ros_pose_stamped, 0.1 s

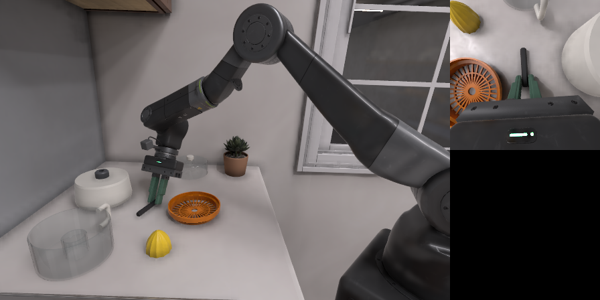R 641 268 15, -21 41 -89, 89 45 0, 15. Camera 58 527 370, 71 -64 -31, -66 -75 3
pose: {position: {x: 0.6411, y: 0.2676, z: 0.0155}, orientation: {x: -0.508, y: -0.828, z: -0.123, w: 0.204}}
gripper: {position: 0.0147}

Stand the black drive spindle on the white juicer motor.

pose: {position: {x: 0.6415, y: 0.2679, z: 0.0150}, orientation: {x: -0.509, y: -0.827, z: -0.126, w: 0.204}}
gripper: {position: 0.0000}
